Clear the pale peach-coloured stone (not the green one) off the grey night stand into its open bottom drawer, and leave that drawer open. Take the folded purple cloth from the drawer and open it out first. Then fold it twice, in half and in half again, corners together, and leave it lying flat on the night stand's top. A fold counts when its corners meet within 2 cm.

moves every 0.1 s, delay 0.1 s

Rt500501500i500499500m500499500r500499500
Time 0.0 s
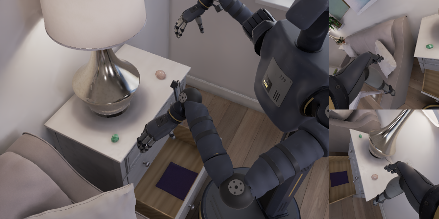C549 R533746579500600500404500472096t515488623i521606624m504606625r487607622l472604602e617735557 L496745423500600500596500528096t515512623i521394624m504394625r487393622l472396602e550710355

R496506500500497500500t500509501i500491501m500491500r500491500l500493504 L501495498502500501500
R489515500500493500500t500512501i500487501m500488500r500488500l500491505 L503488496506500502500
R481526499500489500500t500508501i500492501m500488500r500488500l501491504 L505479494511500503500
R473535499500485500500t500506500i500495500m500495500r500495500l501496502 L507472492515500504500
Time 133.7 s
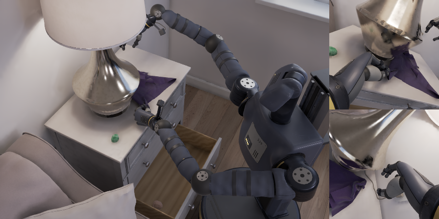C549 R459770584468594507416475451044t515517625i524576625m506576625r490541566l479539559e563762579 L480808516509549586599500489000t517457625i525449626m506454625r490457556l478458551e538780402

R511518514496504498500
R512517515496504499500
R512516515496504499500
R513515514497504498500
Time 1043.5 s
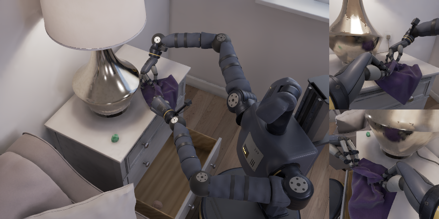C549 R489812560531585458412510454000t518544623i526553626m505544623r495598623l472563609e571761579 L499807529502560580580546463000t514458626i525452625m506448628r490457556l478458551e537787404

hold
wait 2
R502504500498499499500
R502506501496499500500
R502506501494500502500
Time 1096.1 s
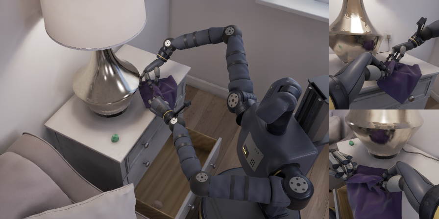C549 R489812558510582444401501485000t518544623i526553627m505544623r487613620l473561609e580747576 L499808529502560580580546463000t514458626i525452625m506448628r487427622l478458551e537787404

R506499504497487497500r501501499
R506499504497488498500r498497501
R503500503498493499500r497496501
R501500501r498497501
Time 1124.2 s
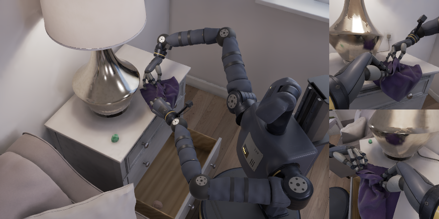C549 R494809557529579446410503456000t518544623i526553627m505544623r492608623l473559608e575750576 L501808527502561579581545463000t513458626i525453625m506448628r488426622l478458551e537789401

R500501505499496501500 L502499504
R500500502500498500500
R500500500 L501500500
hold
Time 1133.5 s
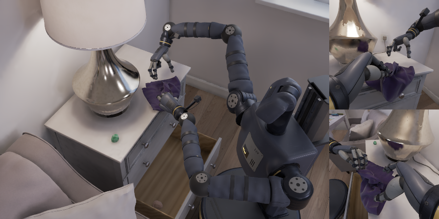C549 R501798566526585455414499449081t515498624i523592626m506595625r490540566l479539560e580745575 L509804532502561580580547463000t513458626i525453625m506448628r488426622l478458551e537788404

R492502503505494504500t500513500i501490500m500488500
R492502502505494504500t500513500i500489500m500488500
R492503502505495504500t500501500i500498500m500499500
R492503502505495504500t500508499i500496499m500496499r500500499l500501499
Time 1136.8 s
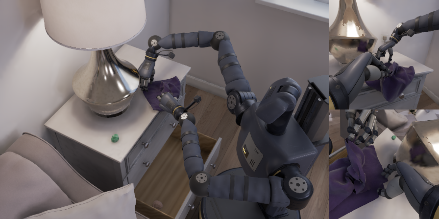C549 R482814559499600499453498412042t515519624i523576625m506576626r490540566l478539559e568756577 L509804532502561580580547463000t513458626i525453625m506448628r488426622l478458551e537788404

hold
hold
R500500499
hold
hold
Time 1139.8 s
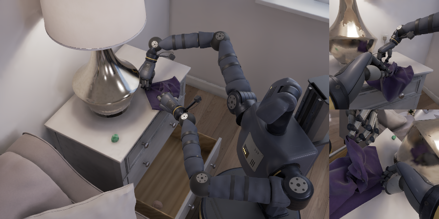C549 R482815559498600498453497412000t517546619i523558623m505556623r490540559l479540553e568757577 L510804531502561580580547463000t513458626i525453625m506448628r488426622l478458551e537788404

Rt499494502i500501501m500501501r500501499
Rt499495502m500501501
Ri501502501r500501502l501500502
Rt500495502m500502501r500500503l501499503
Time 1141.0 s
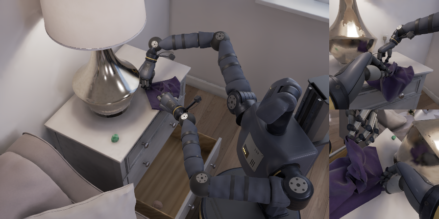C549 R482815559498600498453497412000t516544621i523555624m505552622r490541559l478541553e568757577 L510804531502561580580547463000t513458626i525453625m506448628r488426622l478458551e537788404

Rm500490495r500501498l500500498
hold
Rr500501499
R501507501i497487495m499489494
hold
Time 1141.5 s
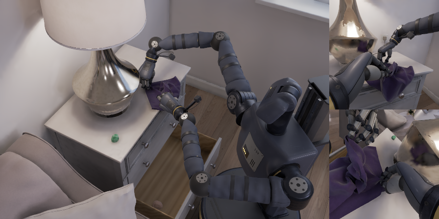C549 R482815559498600498453497412000t517544621i524555624m506552623r490543556l478542551e568757577 L509804531502561580580547463000t513458626i525453625m506448628r488426622l478458551e537788404

Rt502524488
hold
hold
R501504501m497488494
R502502502i497486494
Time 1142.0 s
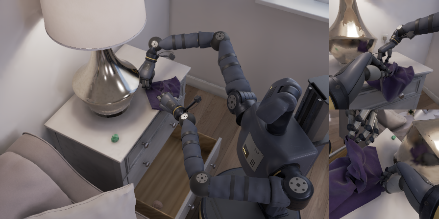C549 R482815559498600498453497412000t517545621i524555624m507553623r490543556l478541551e568757577 L509804531502561580580547463000t513458626i525453625m506448628r488426622l478458551e537788404

R501499502
R501496502
R502494503m503493496
R502494504
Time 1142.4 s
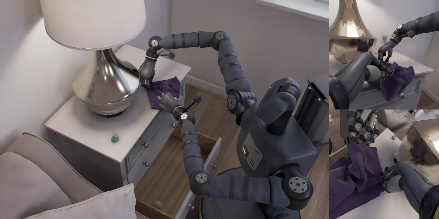C549 R483814560499600498453498412000t517546621i526555624m503548621r490543556l478541551e569756577 L509804532502561580580547463000t513458626i525453625m506448628r488426622l478458551e537788404

R502494504t502523488
R502495504m499491495
R502495504i494485494
R502495504t500524487i494484494m497490494
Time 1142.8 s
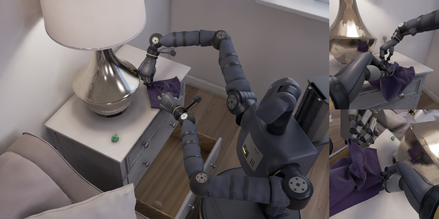C549 R484812562499600498453498412000t520546621i527556625m508550623r490543556l478541551e570755577 L509804532502561580580547463000t513458626i525453625m506448628r488426622l478458551e537788404

R503495504
R502495504i495482493
R502495505m497490494
R502496505
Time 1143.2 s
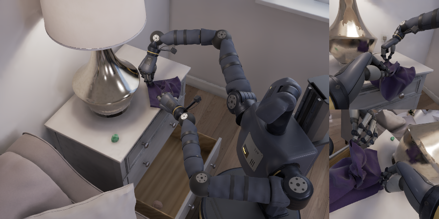C549 R485809564499600498453498412000t520546622i525557626m508549623r490543556l478541551e570754577 L509804532502561580580547463000t513458626i525453625m506448628r488426622l478458551e537788404

R502496505t500525487i495482492
R502496505m497490494
R502496505
R502496505m498489494
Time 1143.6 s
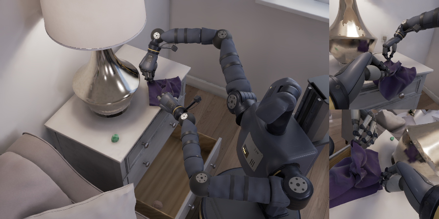C549 R486808566499600498453498412000t520546622i526557626m506549623r490543556l478541551e571754577 L509804532502561580580547463000t513458626i525453625m506448628r488426622l478458551e537788404

hold
Rt500525486
Ri494481492m500496497
Rt501523487m500498499
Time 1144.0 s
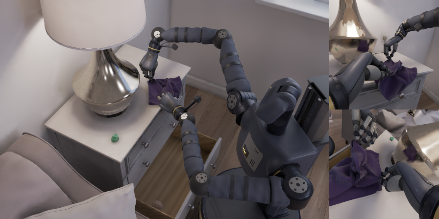C549 R486807567499600498453498412000t518548621i525558626m505541619r490543556l478541551e571753577 L509804532502561580580547463000t513458626i525453625m506448628r488426622l478458551e537788404

hold
Ri497478491
hold
Rt501524487
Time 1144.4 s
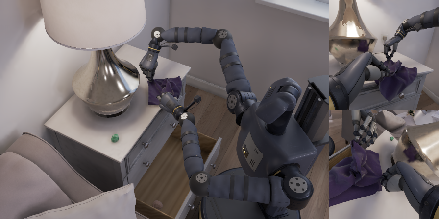C549 R486807567499600498453498412000t518548621i518560626m505540619r490543556l478541551e571753577 L509804532502561580580547463000t513458626i525453625m506448628r488426622l478458551e537788404

hold
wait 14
Ri503477491
hold
Ri499476490
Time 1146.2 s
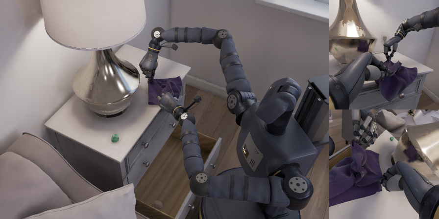C549 R486807567499600498453498412000t521549622i520560627m505540618r490543556l478541551e571753577 L509804532502561580580547463000t513458626i525453625m506448628r488426622l478458551e537788404

Rt498524487i492477491m500499500
Ri489480492
Rm500498499
Rt502522487i492480491m500497498
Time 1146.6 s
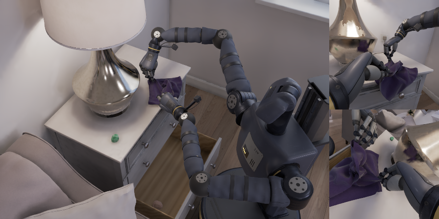C549 R486807567499600498453498412000t517552621i528556626m505539618r490543556l478541551e571753577 L509804532502561580580547463000t513458626i525453625m506448628r488426622l478458551e537788404

Ri496478490m500497499
Ri499477490
hold
Ri491482492
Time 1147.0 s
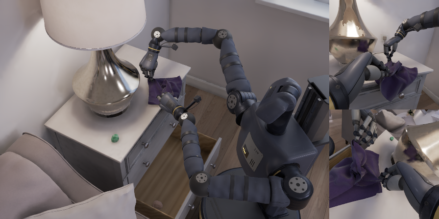C549 R486807567499600498453498412000t516552621i528555626m505539618r490543556l478541551e571753577 L509804532502561580580547463000t513458626i525453625m506448628r488426622l478458551e537788404

hold
Ri494480491
Ri498478491
hold
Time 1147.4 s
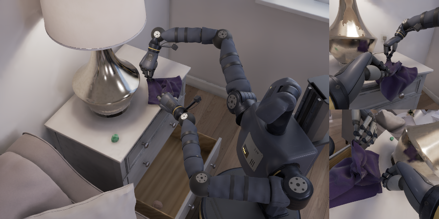C549 R486807567499600498453498412000t514552620i523557626m505538618r490543556l478541551e571753577 L509804532502561580580547463000t513458626i525453625m506448628r488426622l478458551e537788404

Ri491483493
hold
hold
Ri492483492
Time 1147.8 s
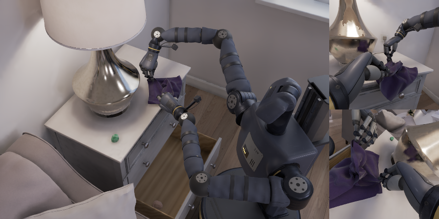C549 R486807567499600498453498412000t515553620i528554626m505539618r490543556l478541551e571753577 L509804532502561580580547463000t513458626i525453625m506448628r488426622l478458551e537788404

hold
Ri493482492
hold
hold
Ri497479491
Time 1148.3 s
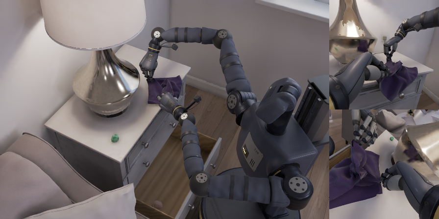C549 R486807567499600498453498412000t514553620i523556626m505539618r490543556l478541551e571753577 L509804532502561580580547463000t513458626i525453625m506448628r488426622l478458551e537788404

Ri497479491
hold
hold
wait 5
R501492498
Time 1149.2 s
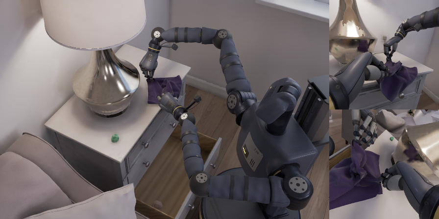C549 R486807567499600498453498412000t515553620i524556627m505538618r490543556l478541551e571753577 L509804532502561580580547463000t513458626i525453625m506448628r488426622l478458551e537788404

R501485495
R502481494
R502480494
R501480493
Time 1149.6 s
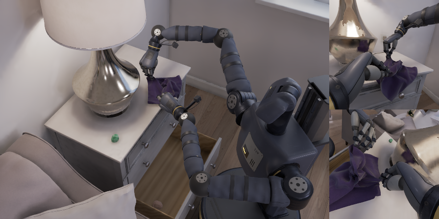C549 R486802566499600498453498412000t515553620i524556627m505538618r490543556l478541551e572751576 L509804532502561580580547463000t513458626i525453625m506448628r488426622l478458551e537788404

R501481491
R502481490
R502482490
R502482490
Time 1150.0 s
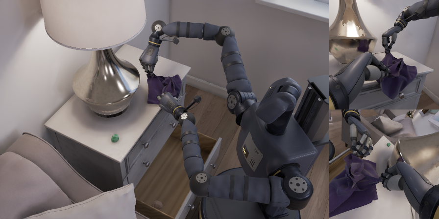C549 R487793562499600498453498412000t515553620i524556627m505538618r490543556l478541551e573747575 L509804532502561580580547463000t513458626i525453625m506448628r488426622l478458551e537788404

R501482490
R501485491
R501488493
R501493496
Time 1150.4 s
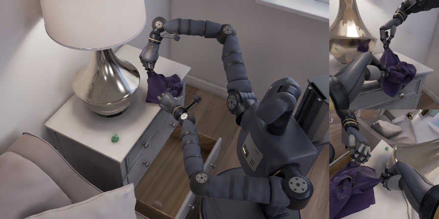C549 R487786558499600498453498412000t515553620i524556627m505538618r490543556l478541551e574743573 L509804532502561580580547463000t513458626i525453625m506448628r488426622l478458551e537788404

hold
hold
hold
hold
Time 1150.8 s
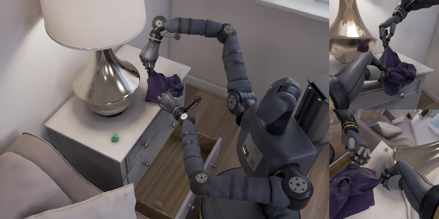C549 R488784557499600498453498412000t515553620i524556627m505538618r490543556l478541551e574742572 L509804532502561580580547463000t513458626i525453625m506448628r488426622l478458551e537788404

hold
hold
hold
hold
R500494501
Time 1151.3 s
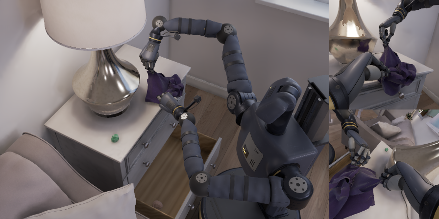C549 R488784557499600498453498412000t515553620i524556627m505538618r490543556l478541551e574743573 L509804532502561580580547463000t513458626i525453625m506448628r488426622l478458551e537788404

R499489502
R499493507
R498501512
R498510515
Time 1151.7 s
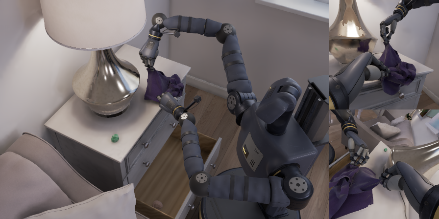C549 R487781559499600498453498412000t515553620i524556627m505538618r490543556l478541551e573742572 L509804532502561580580547463000t513458626i525453625m506448628r488426622l478458551e537788404

R498515515
R498516514
R498516513
R498518512
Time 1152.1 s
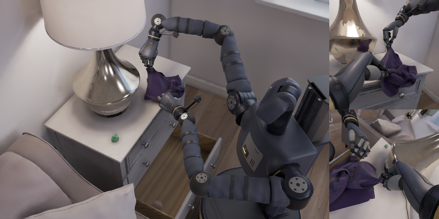C549 R486788566499600498453498412000t515553620i524556627m505538618r490543556l478541551e571746574 L509804532502561580580547463000t513458626i525453625m506448628r488426622l478458551e537788404

R498519511
R497519510
R497519508
R498521507
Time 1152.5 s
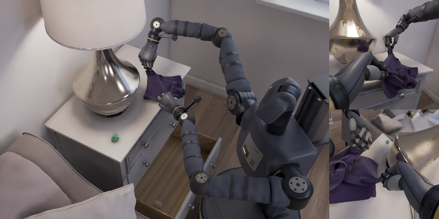C549 R485796570499600498453498412000t515553620i524556627m505538618r490543556l478541551e569750575 L509804532502561580580547463000t513458626i525453625m506448628r488426622l478458551e537788404

R499520506
R498518504
R498515503
R499509501
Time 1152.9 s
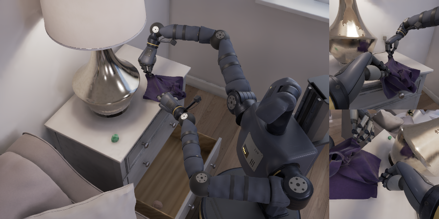C549 R484805573499600498453498412000t515553620i524556627m505538618r490543556l478541551e568754576 L509804532502561580580547463000t513458626i525453625m506448628r488426622l478458551e537788404

hold
hold
R501499500
hold
R500498499
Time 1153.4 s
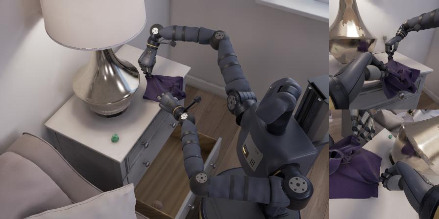C549 R484806573499600498453498412000t515553620i524556627m505538618r490543556l478541551e568755577 L509804532502561580580547463000t513458626i525453625m506448628r488426622l478458551e537788404

R501492497
R503485495
R503480493
R503479492
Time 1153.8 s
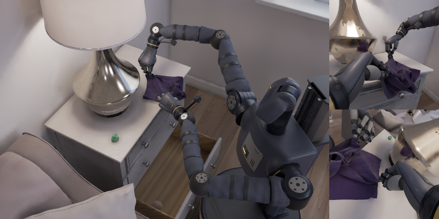C549 R485803572499600498453498412000t515553620i524556627m505538618r490543556l478541551e569753576 L509804532502561580580547463000t513458626i525453625m506448628r488426622l478458551e537788404

R503480492
R503479492
R502479491
R501480491e502494498
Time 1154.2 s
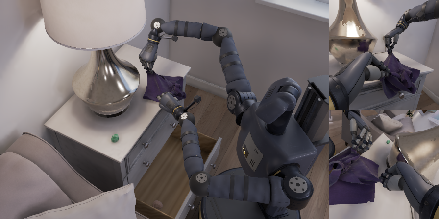C549 R486794569499600498453498412000t515553620i524556627m505538618r490543556l478541551e570749575 L509804532502561580580547463000t513458626i525453625m506448628r488426622l478458551e537788404

R500481490
R500481490
R500480490
R499479491
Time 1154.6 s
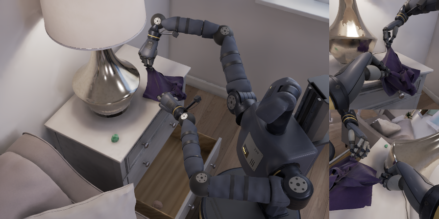C549 R486785564499600498453498412000t515553620i524556627m505538618r490543556l478541551e571745573 L509804532502561580580547463000t513458626i525453625m506448628r488426622l478458551e537788404

R499480492
R499480492
R499482493
R499485494
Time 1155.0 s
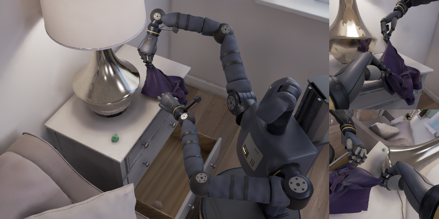C549 R485776561499600498453498412000t515553620i524556627m505538618r490543556l478541551e570741571 L509804532502561580580547463000t513458626i525453625m506448628r488426622l478458551e537788404

R499491497
hold
hold
hold
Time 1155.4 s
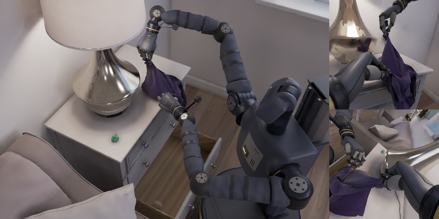C549 R485772559499600498453498412000t515553620i524556627m505538618r490543556l478541551e569739569 L509804532502561580580547463000t513458626i525453625m506448628r488426622l478458551e537788404

hold
hold
hold
hold
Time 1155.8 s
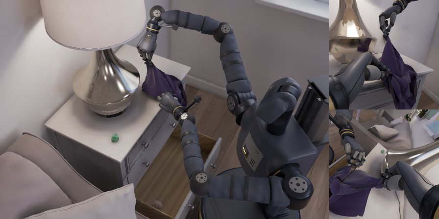C549 R485772559499600498453498412000t515553620i524556627m505538618r490543556l478541551e569739570 L509804532502561580580547463000t513458626i525453625m506448628r488426622l478458551e537788404

hold
hold
hold
hold
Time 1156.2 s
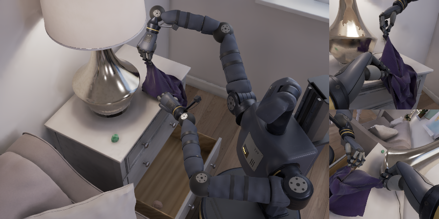C549 R485772559499600498453498412000t515553620i524556627m505538618r490543556l478541551e569739570 L509804532502561580580547463000t513458626i525453625m506448628r488426622l478458551e537788404

R502503507
R503507515
R503509519
R502509520
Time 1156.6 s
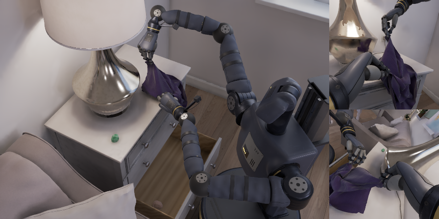C549 R486774564499600498453498412000t515553620i524556627m505538618r490543556l478541551e569740570 L509804532502561580580547463000t513458626i525453625m506448628r488426622l478458551e537788404

R502510519
R503512518
R502514516
R501517513
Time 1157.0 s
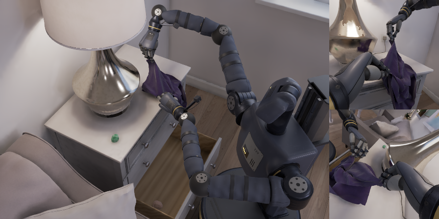C549 R487779572499600498453498412000t515553620i524556627m505538618r490543556l478541551e569744572 L509804532502561580580547463000t513458626i525453625m506448628r488426622l478458551e537788404

R501518512
R501518512
R501519510
R501520508
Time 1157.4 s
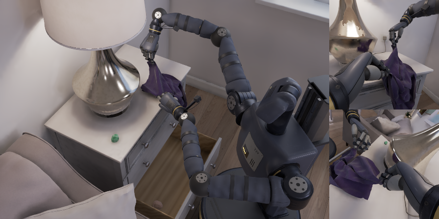C549 R487788577499600498453498412000t515553620i524556627m505538618r490543556l478541551e568748574 L509804532502561580580547463000t513458626i525453625m506448628r488426622l478458551e537788404

R501520506
R501520505
R501519504
R500516502
